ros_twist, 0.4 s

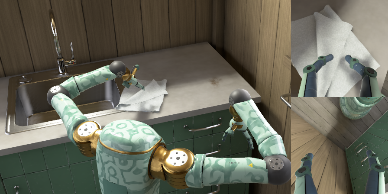R 303 -257 986, 0 0 -100, 0 100 0, 83, tips 0 -50 96, 0 49 97. L 489 236 984, 61 -18 -77, -29 -96 0, 18, tips 0 14 96, 0 -15 96. Camera -764 -604 1856, 71 47 -52, 51 -86 -7

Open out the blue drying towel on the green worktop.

right_twist: {linear: {x: -0.001, y: -0.001, z: 0.000}, angular: {x: 0.00, y: 0.00, z: 0.00}}
right_gripper: {position: 0.083}
right_thumb: {thumb_x: 0.000, thumb_y: 0.000, thumb_z: 0.000}
right_index: {index_x: 0.000, index_y: 0.000, index_z: 0.000}
left_twist: {linear: {x: 0.172, y: -0.115, z: -0.055}, angular: {x: -0.07, y: -0.17, z: -0.28}}
left_gripper: {position: 0.018}
left_thumb: {thumb_x: 0.000, thumb_y: 0.000, thumb_z: 0.000}
left_index: {index_x: 0.000, index_y: 0.000, index_z: 0.000}
